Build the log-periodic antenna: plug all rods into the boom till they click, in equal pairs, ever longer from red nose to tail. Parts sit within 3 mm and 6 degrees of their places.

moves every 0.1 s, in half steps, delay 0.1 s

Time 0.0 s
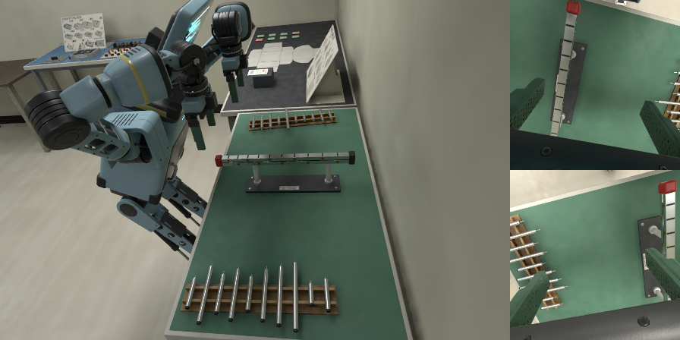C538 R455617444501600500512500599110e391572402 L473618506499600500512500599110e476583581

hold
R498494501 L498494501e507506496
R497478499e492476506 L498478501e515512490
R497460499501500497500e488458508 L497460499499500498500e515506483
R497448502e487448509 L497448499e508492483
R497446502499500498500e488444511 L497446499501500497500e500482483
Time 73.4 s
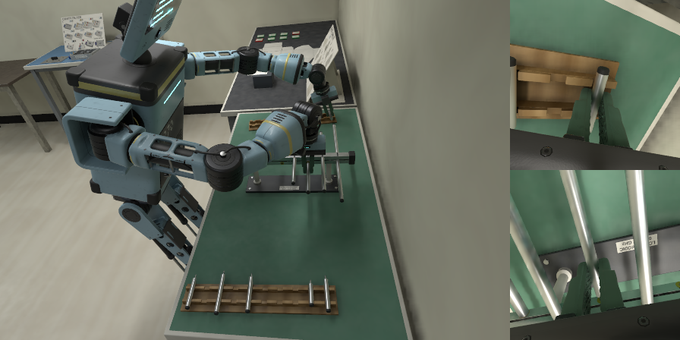C538 R525678469500600500401500512010e467626420 L565700594526597500597474498010e477625605

hold
R502502506
hold
hold
R500502500
R501502497
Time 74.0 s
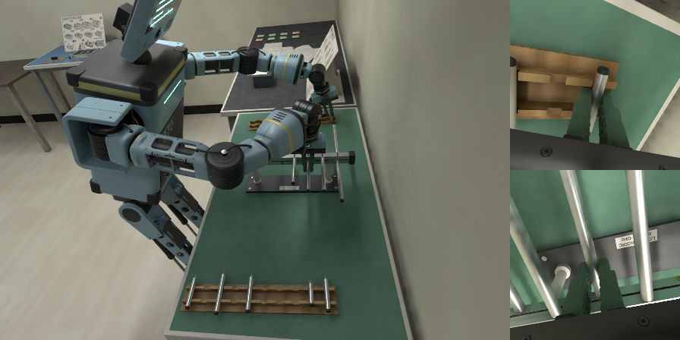C538 R526679471500600500401500512010e467626421 L565700594526597500597474498010e477625605

R499502496
hold
hold
R501502497500500500515
R501502497500500500514
hold
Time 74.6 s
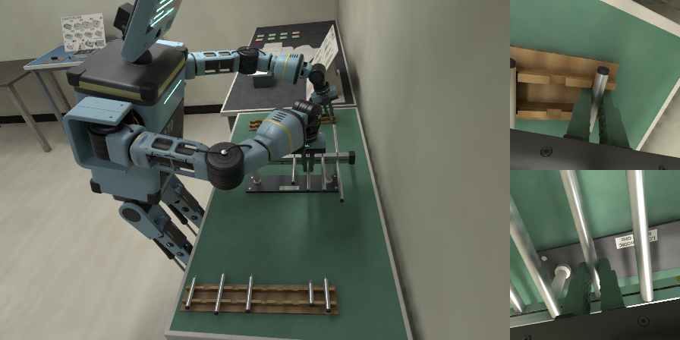C538 R526679470500600500401500512017e467626420 L565700594526597499597474498010e477625605

hold
R500496500 L500498500
R500482500 L494480499
R499464498 L487456495
R495442496e503466491 L468440474500508500500
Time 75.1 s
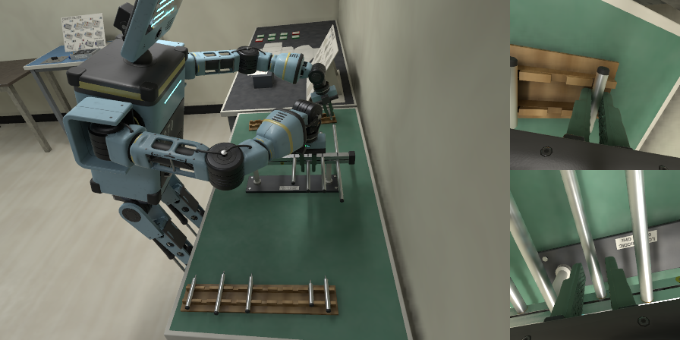C538 R526677470500600500401500512024e467626420 L564698594526597500597474498010e477624606

R489430488e500460483 L449436445499520503500e477456547
R474440469 L436442427501538509500e482460534
R460460448 L431454416503554512500e491472518
R450482437 L431466412505566514500e497482507
R448492434500498500500 L434466414506572513500e504482495
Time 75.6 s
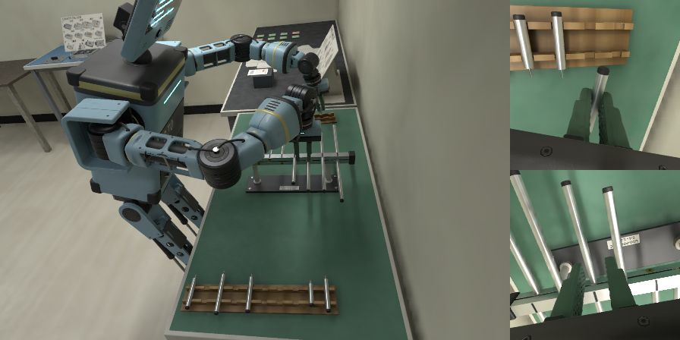C538 R520662464500600500401500512024e465619411 L551683579521598495594479472010e472615617

R446506435 L434470417508572512500e508484487
R448510434 L434472417510572510500e514484481
R448514434 L435476418512574511500e518484473
R448516434 L436476420511572509500e521484467
R447518437 L435476418512572507500e520482462
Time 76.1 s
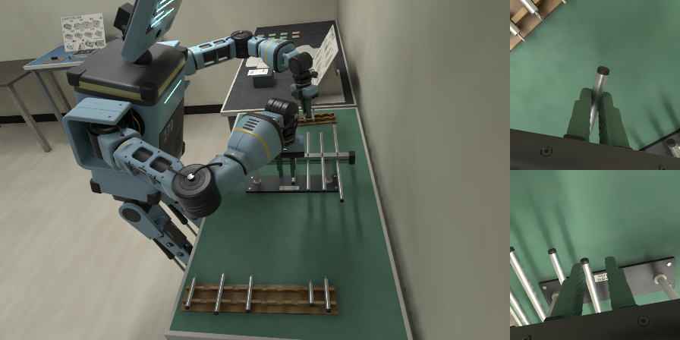C538 R506663445501600500401501511024e453621391 L533675556505600494555492417010e475610613

R447522437498498501500 L436480420515572504500
R447524437 L437482422514572503500
R450524437 L439480421513570501500
R450524437 L441480419513570498500
R449524435501498502500 L441482417515572497500e524476433
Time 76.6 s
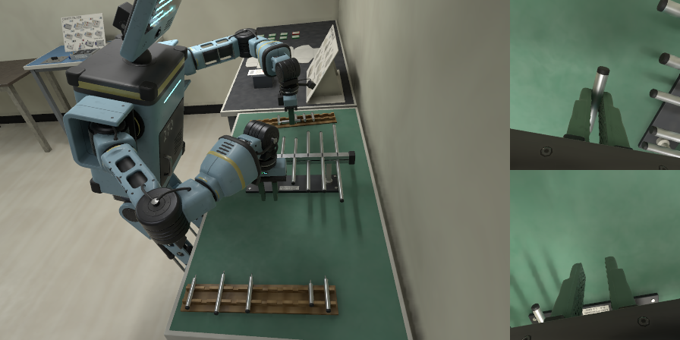C538 R491669428501600500401501510024e435623375 L515668534501600505489505401010e481606601

R450526437 L441482417514572495500e521474428
R448526438 L442482418513570494500e517478428
R451524439 L444482417510570490500e511478427
R450530440 L441490417509570492500e509484424
R451530439 L444486414507570488500e504482425
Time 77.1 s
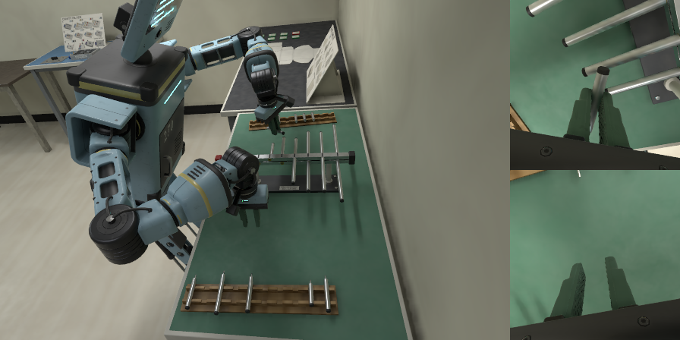C538 R477676410500600500400500509024e415622365 L499664511513598513429518432010e486600581

R451532439500498500500 L443490413507572488500e502484424
R451530439 L442490411504570488500
R450532440 L440494408501566487500
R452532440 L438498405500556490500
R455532444 L439504406500542493500
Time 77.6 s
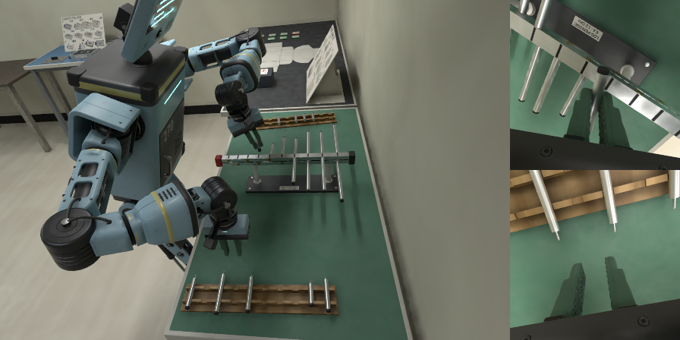C538 R463685393500600500400500508024e395616360 L483661487530595502405530491010e486596559

R465526456 L453506428499524496500
R477516470 L470508455
R489506488 L487506480
R497502499 L497502495500500500500
hold
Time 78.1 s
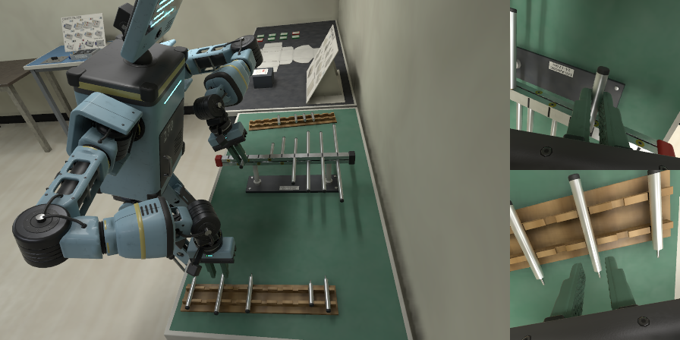C538 R455690382500600500400500508024e385612360 L472662470533594496407534511010e482597543

hold
hold
hold
L501500502
hold
R500498500
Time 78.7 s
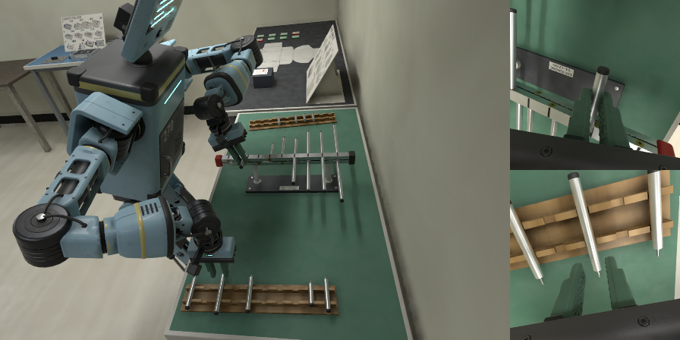C538 R455690382500600500400500508024e385612360 L472662470534594496407534511010e482597542

hold
hold
hold
R500514500 L500516500
R502528499 L503532501
R502536499 L503542501
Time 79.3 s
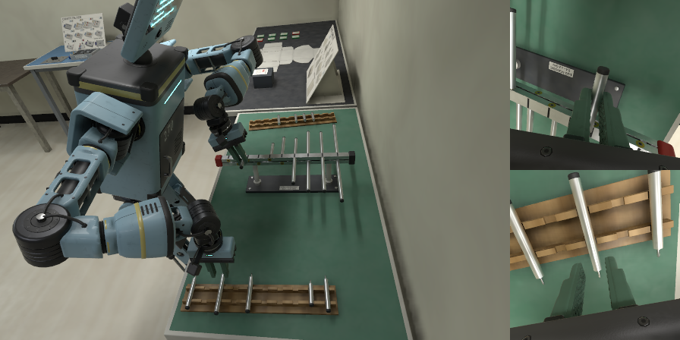C538 R455691382500600500400500508024e385612360 L472663470534594496407534511010e483597542

R500534500 L501542502
R500526500 L499534503
R500518500500500500476 L501522504
R500510500 L500512507
R500504500 L501506509
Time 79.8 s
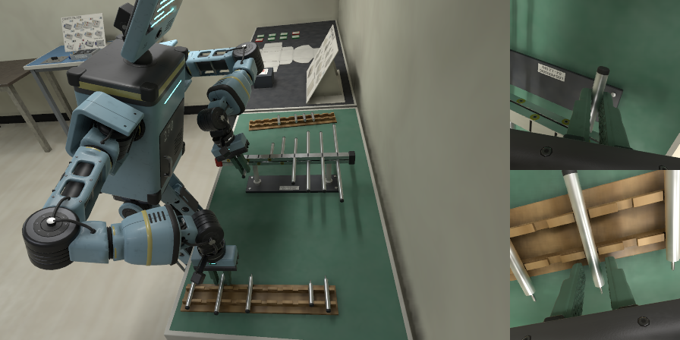C538 R455699382500600500400500508024e387615360 L473673471534594496407534511010e483603542

L502502511
L502500513
L503498515
L503500519
L503502519
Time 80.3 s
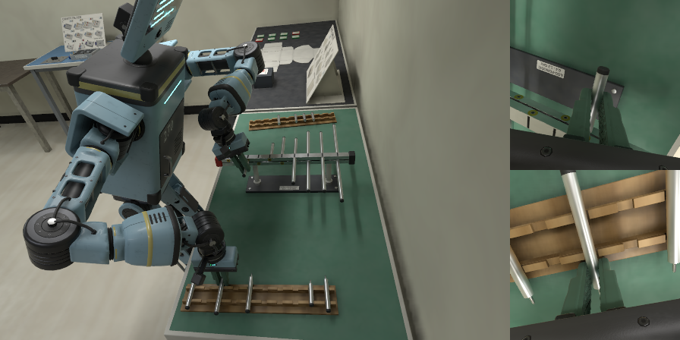C538 R455700382500600500400500508010e388615360 L473673473534594496407534511010e484603545

L503502515e502492513
hold
L503502508
hold
hold
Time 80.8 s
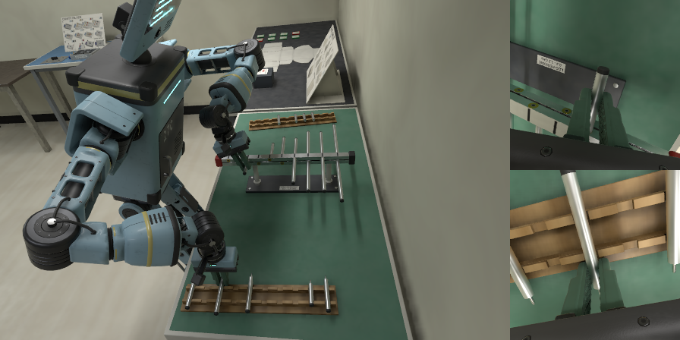C538 R455700382500600500400500508010e388615360 L473673476533594496407534511010e484602547

L501502502
L501502497
hold
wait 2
L501502497500500500514
hold
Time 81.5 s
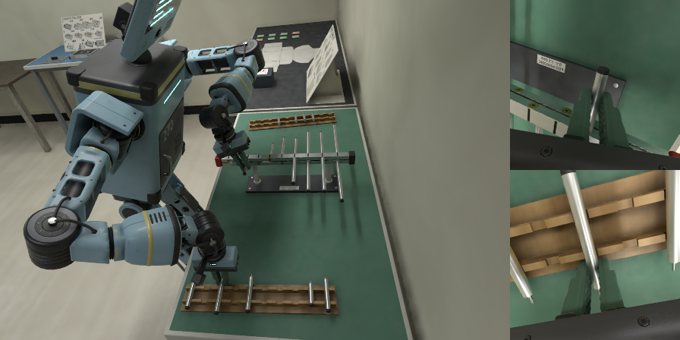C538 R455700382500600500400500508010e388615360 L473673476533594496407534511010e484602547

hold
L502500499
R500492500 L497488499
R500478500 L488468501
R504462509 L489450522500492500500
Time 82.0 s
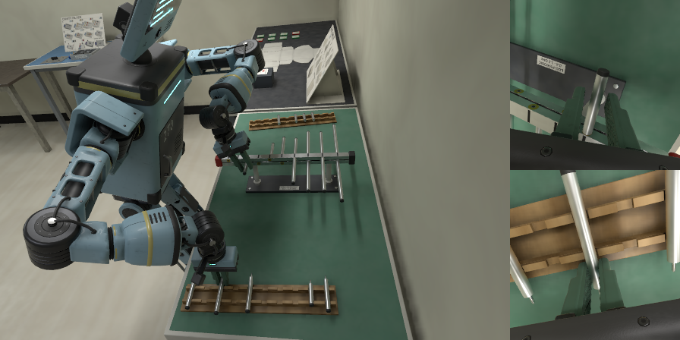C538 R455699382500600500400500508010e388615360 L473673475533594496407534511024e484602546

R512452525 L496444558499478503500
R522450543 L508458586499460506500
R530458555 L519488599500440507500
R533468560 L523510598498428508500
R536472560 L522520594498426508500
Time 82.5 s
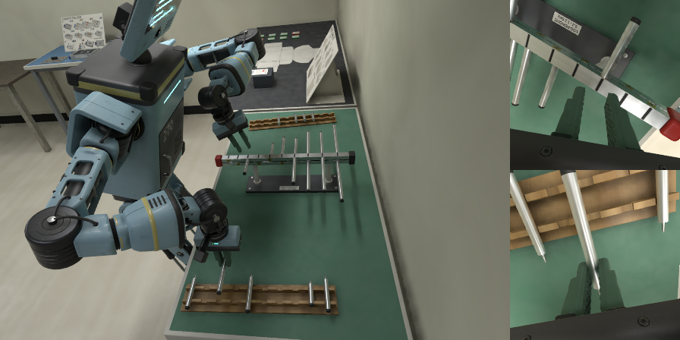C538 R459687391500600500400500508010e391615360 L473662492531595505406531483024e486596559

R535474563e561516507 L522522589497424507500e502514574
R535474566 L522524586496424508500e498514576
R535474566500502500500 L521526585495426506500
R534478564 L523528584495426506500
R537476565 L523526581493426504500
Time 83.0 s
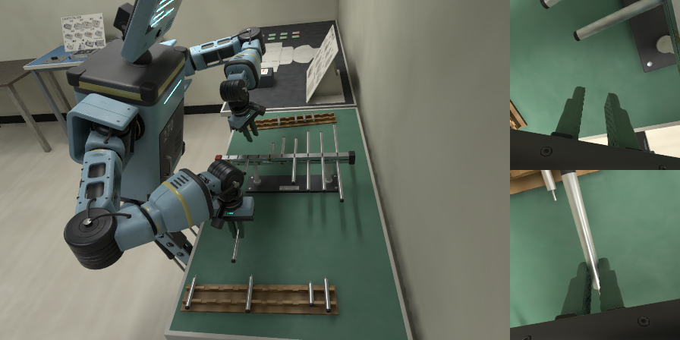C538 R469680409500600500400500509010e408621362 L479668517515597518439523424024e486601581

R537478565 L523530581492426503500
R537478565 L523530581491426501500
R535480566500502500500 L525528580491426501500e464516585
R535480566 L525528580493426500500e458512581
R537480565 L527528579492426498500e453516577
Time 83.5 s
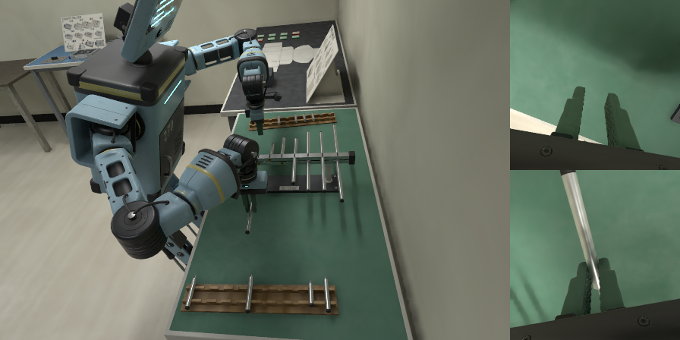C538 R479674427500600500401499510010e427625371 L486676539499599516505516401024e478607606

R537482565 L526528577492428498500e450516573
R535484566 L527526579493428497500
R536484567499502498500 L528526580494426495500
R538486566 L528526580494426495500
R537486565e553490553 L529524579496426493500
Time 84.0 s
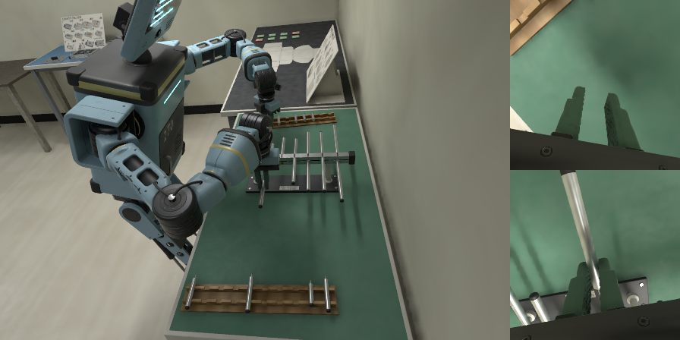C538 R489669446500600500401500511010e445626384 L493684561494600506569509428024e464612626

R536488567 L531522581497426492500
R536488567 L531520588497432492500
R538490566 L533518598497438492500
R532494558 L531514592498454494500e460496527
R522498543 L523508569501478497500
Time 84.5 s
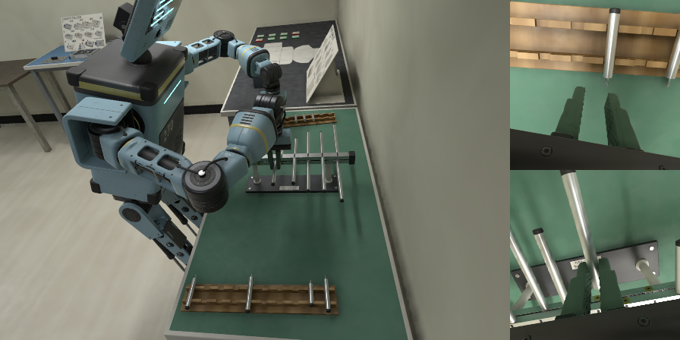C538 R500665464500600500401500512010e459624401 L501690585499600500599501488024e449614638

R513500523 L513502537500494500500
L503500512
R500500500 L501500502502500499500
hold
hold
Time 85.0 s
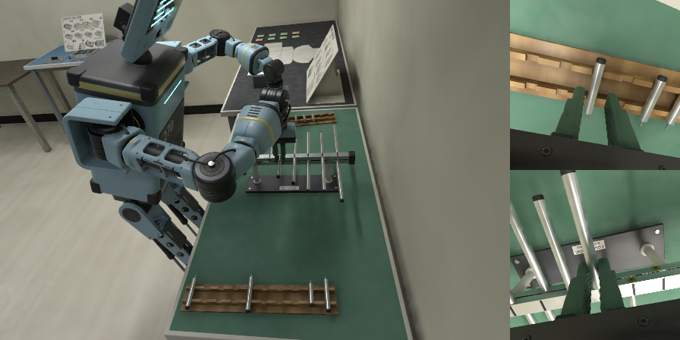C538 R503665470500600500401500512010e462624406 L504691595500600500600500498024e446614640

hold
hold
L499498498
hold
hold
hold
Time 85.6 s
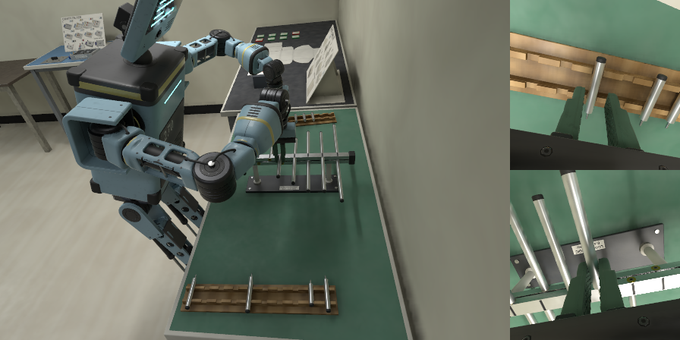C538 R503665470500600500401500511010e462624406 L504691595500600501600500498024e446614640

R501518502 L500514500
R501538502 L499528503
R501550502 L499536503
R502548503500502500500 L500532500
R502538503 L500526500
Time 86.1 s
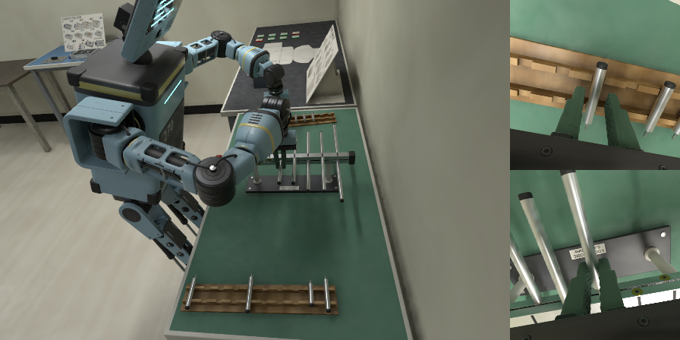C538 R503674471500600500401500512010e462627407 L504697595500600500600500498024e447615640

R502524506 L500518500500500500476
R500510507 L500510500
R500504510
R501502512
R502502513
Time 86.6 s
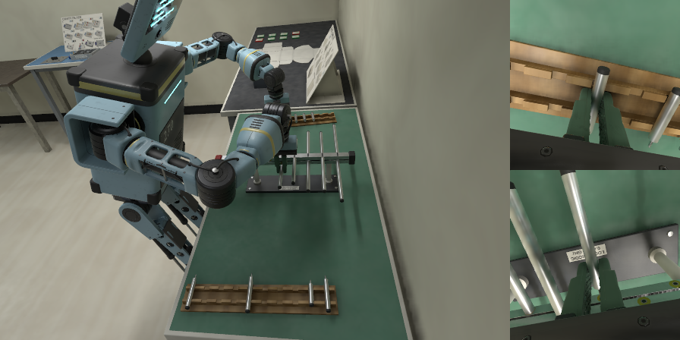C538 R503678473500600500401500512010e462630408 L504700595500600501600500498010e448616639

R502500513
R502500518
R504500517
R502500513
R501500509
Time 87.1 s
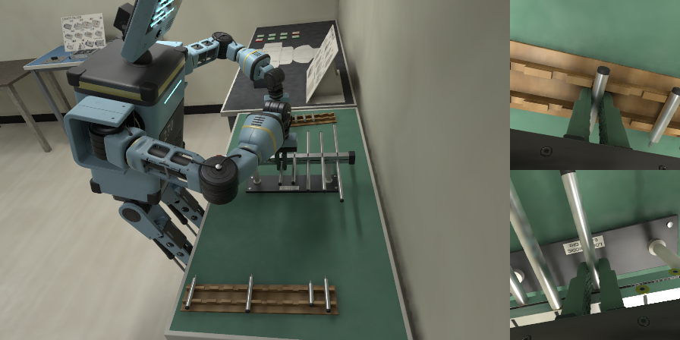C538 R504678476500600499401500512010e463630412 L504700595500600501600500498010e448616639

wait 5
L499502503
hold
hold
hold
R501500502
R501500497e498492494
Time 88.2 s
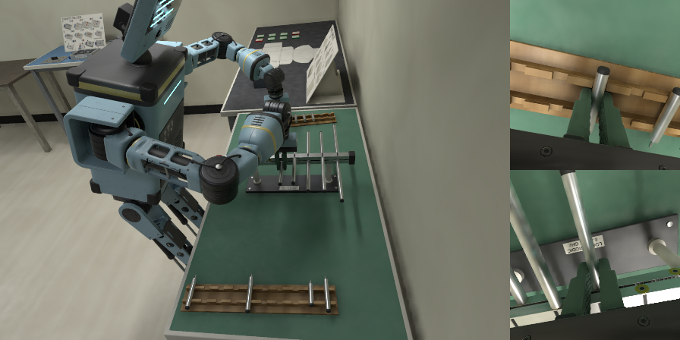C538 R504678477500600499401500512010e463630412 L504700595500600501600500498010e447616639

hold
R501500497500500500500
hold
hold
R501500497500500500514
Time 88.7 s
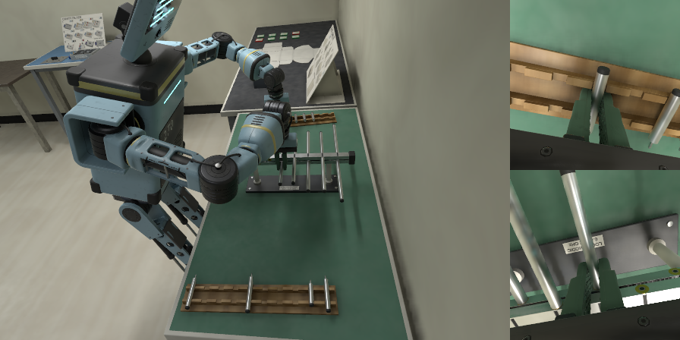C538 R504678477500600500401500512010e463630411 L504700596500600501600500498010e447616639

hold
hold
hold
R500488500 L501492502
R500470500 L501476502
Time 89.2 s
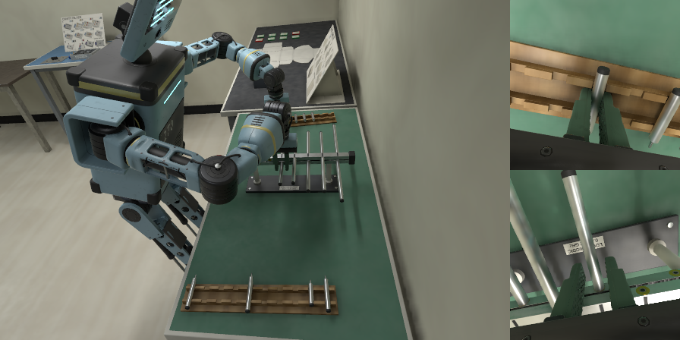C538 R504678476500600500401500512024e463630411 L504700595500600501600500498010e447616639

R495456486 L497458488
R487454463 L488446465
R483468436 L483444446
R477490416 L478452432498502501500
R472508405 L476460425498504501500e526484485
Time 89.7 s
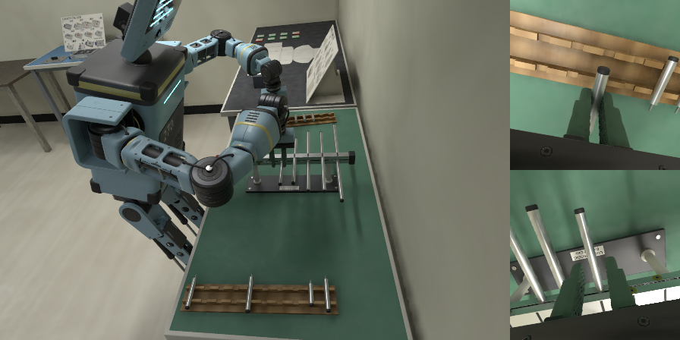C538 R501668466500600500401500512024e461625404 L501687587500600500600500498010e447614639

R474512404500498500500 L474464423
R474516404 L476466422500502500500
R472516405e435494433 L474468423500504500500
R473516407e433492437 L474470423
R473518407500498500500e432494442 L476470422498502501500
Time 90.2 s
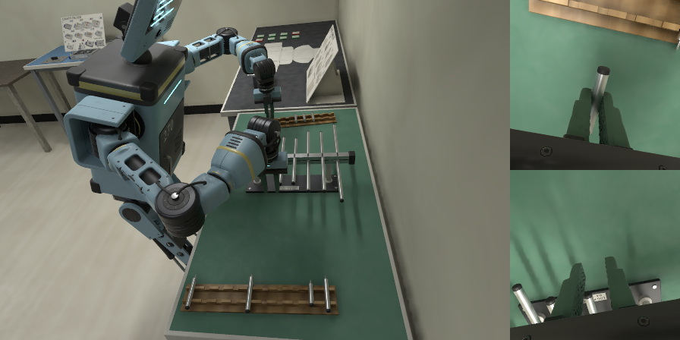C538 R493672439501600500401501511024e445626383 L495678566500600500600500495010e456610633

R473522407e431496448 L475474420498504501500
R475518406e430492453 L475472420500504500500
R475520406e429490459 L473474421
R473522407501498502500 L473474421500504500500
R473522407 L474476419
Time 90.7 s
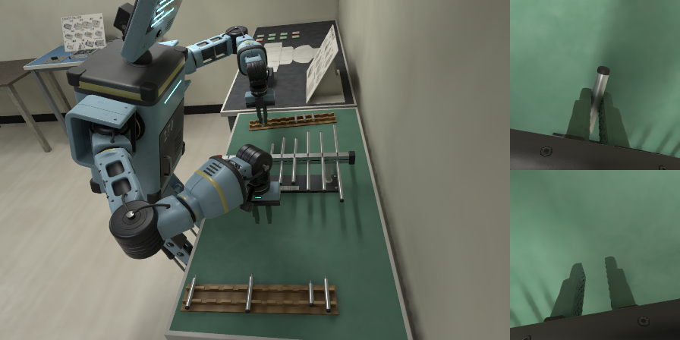C538 R486678413500600500400500510024e425624369 L488670544500600500600500492010e469607620

R473524407 L474480419498504501500
R475524406 L474480419e538484428
R476524408 L474480419498502501500
R474528409499498498500 L474484419500502500500
R474530409 L474488419501502502500
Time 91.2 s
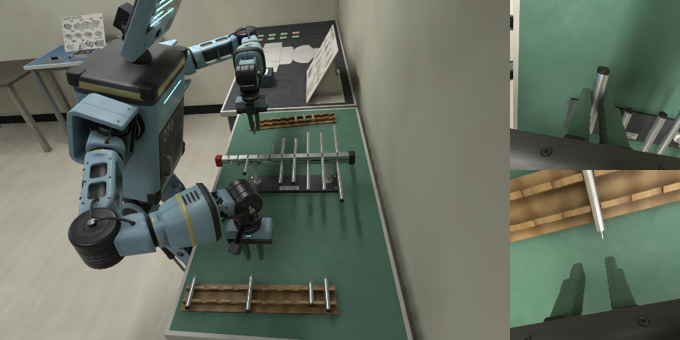C538 R479684387500600500400500509024e408621363 L481664521500600500599500489010e481604600

R478526421 L476490429500502500500
R485522445 L482496449
R493514471 L491500472
R496504491 L498500489
hold
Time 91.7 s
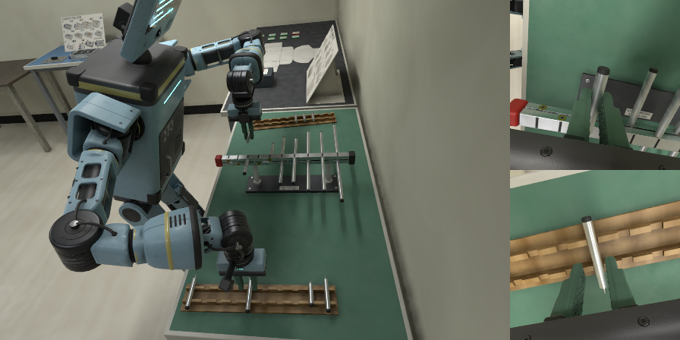C538 R474690371500600500400500508024e399619361 L476663507500600500599500488010e486603583

R500500500
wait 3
L500500500
hold
hold
R500514500 L500522500e502506499
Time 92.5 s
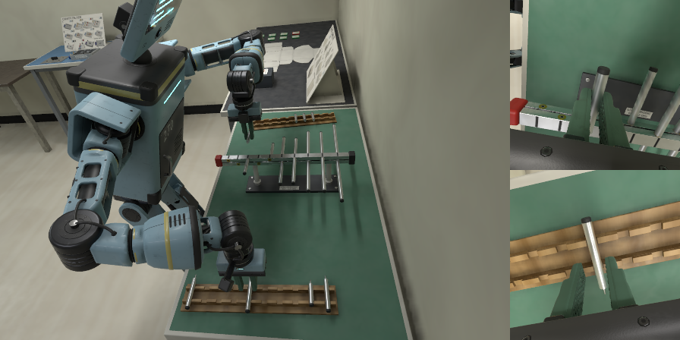C538 R474690371500600500400500508024e399619361 L476663507500600500599500488010e486603583

R500528500 L500548500e502520499
R499536498501500502500 L500562500e502532496
R501534497 L502558496
R500530500 L501546497
R500518500499500498476 L499526496
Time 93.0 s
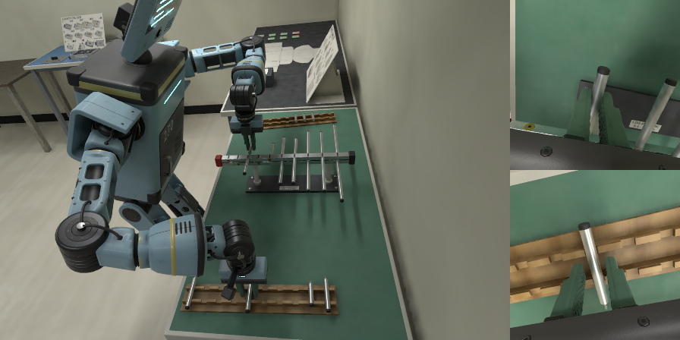C538 R474698371499600500400499508024e401621361 L476676506500600500599500488010e486609582

R498510501 L498512494
R500504500500500500500 L499506491
L498502489
R500500500 L498500487
L499498484
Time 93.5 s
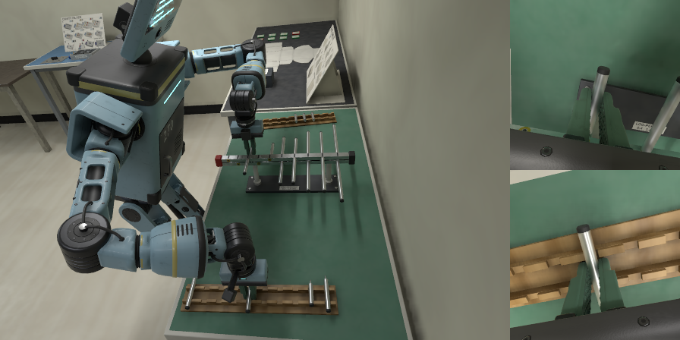C538 R474700371500600500400500508010e401622361 L476678504500600500599500488010e487611580

L499500484
L499500484
L498498487
L499500491
L500500493498500501500
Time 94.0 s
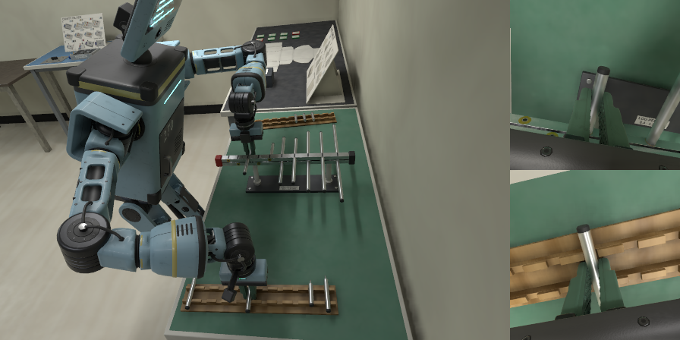C538 R474700371500600500400500508010e401622361 L475678501500600501599500488010e487612576

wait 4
R501502497
hold
hold
L501500497
L501500502
hold
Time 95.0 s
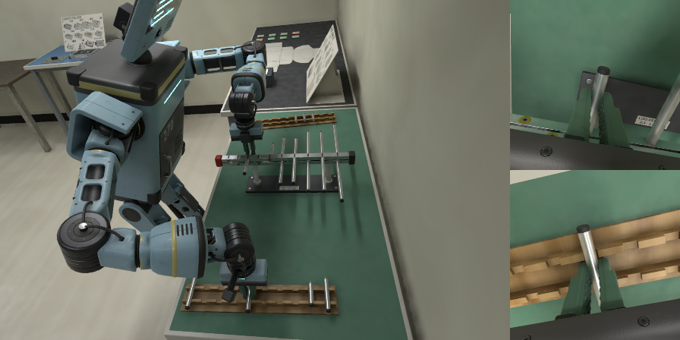C538 R474700371500600500400500508010e401622361 L475678501500600501599500488010e487612576

hold
L501500502
hold
L501500502500500500515
L501500502500500500514
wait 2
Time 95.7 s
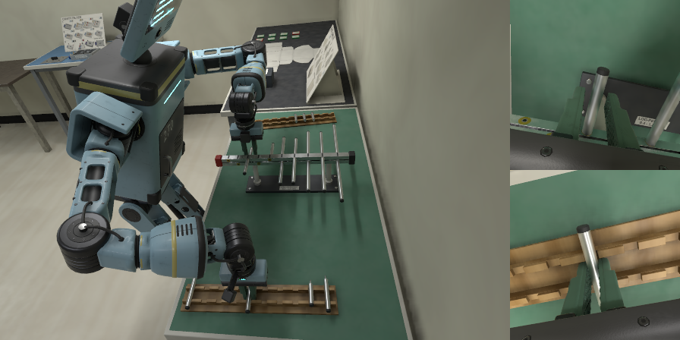C538 R474700371500600500400500508010e401622361 L475678501500600501599500488024e487612576

R500498500 L500496500
R500484500 L500478500
R502464503 L502458503
R504450524 L513444520
R507442546 L529444543e492464549
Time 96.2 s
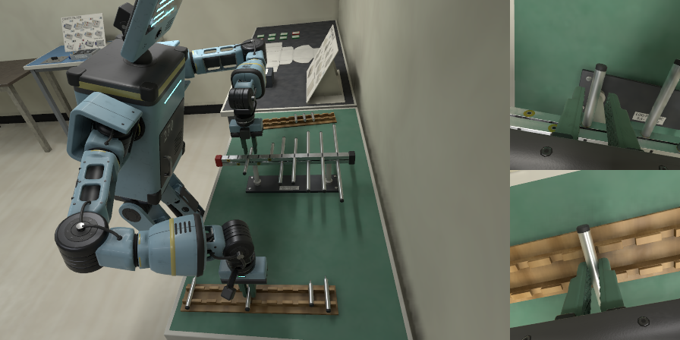C538 R474696371500600500400500508010e400621361 L476674501500600500599500488024e487609577

R511446563 L547470565e486478572
R514456575 L559502581500498500500e481500583
R515460579e536500507 L563520585500496500500e477512583
R515462579501502502500e540500509 L564524584e474514576
R515464579500502500500e544504511 L563526583500498500500e471512568
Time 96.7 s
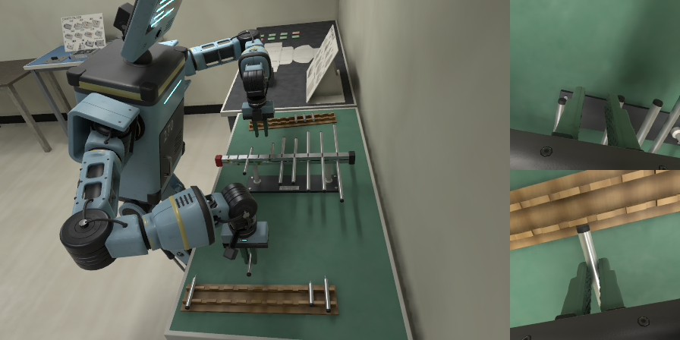C538 R477683388500600500400500508010e405620362 L489668519500600500599500489024e483606596

R513468580e549506515 L562528584500496500500
R516468581 L562530584
R516468581501502502500 L562530584502496499500
R515470582 L563530583
R517472583 L563528583500496500500
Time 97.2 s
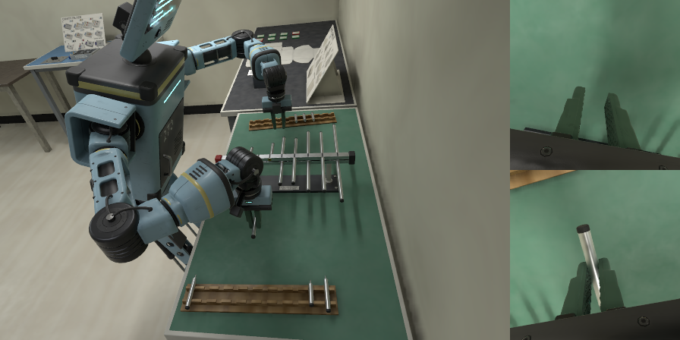C538 R481673411500600500401500510010e419622366 L506676542499600500600501492024e475610612

R517474583500500500500 L562530584
R516474584 L562528584501498497500e484506523
R516476584500502500500e567496542 L562528584501496497500e488504515
R516476584 L563524583
R516478584 L562524584500496500500
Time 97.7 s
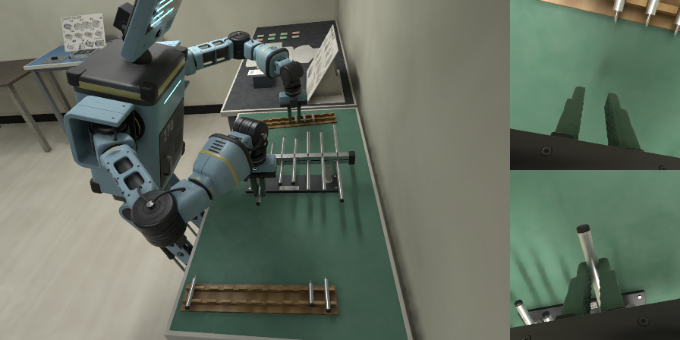C538 R486666434500600500401500511010e437623376 L523685566500600500600500495024e470613619

R517482585 L563522583
R517484585e560474556 L563518583502498499500
R516488581500502500500e554470555 L561514582
R512492564e539486546 L547508562
R508498543 L531504539
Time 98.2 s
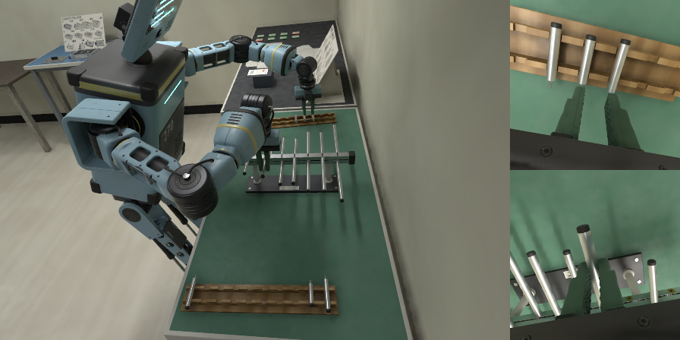C538 R491661458500600500401500512010e454618392 L540690589499600500600501497024e471617618

R503498519 L516500516
L502500503
L500498500
L500500500500498500500
hold
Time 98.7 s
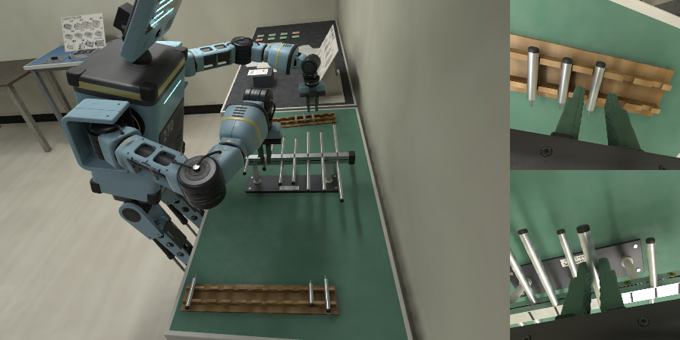C538 R492660464500600500401500512010e457618396 L544691595500600500600500497024e472618616

hold
hold
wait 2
R501500502
hold
hold
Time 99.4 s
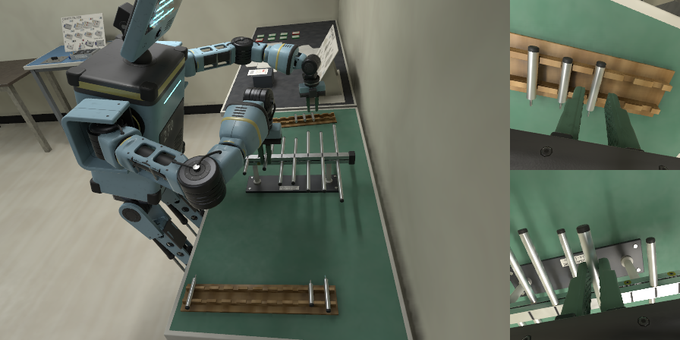C538 R492660464500600500401500512010e457618396 L544691594500600500600500498024e472618615

hold
R500518500 L500514500
R500540500 L503528501
R500552500 L503536501
R501552502 L502534499
R501540504 L500528500
